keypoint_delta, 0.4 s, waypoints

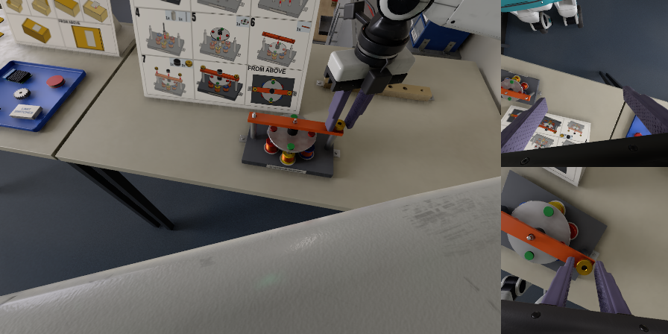R 201 393 342, 1 100 0, 99 -1 17, 35. L -262 27 207, 0 100 0, -97 0 -24, 128. Base. Head -14 60. Camera 510, 0 87 50, 100 0 0

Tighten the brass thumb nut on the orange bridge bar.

R501500500538500494457501505 L500500500 B500500500
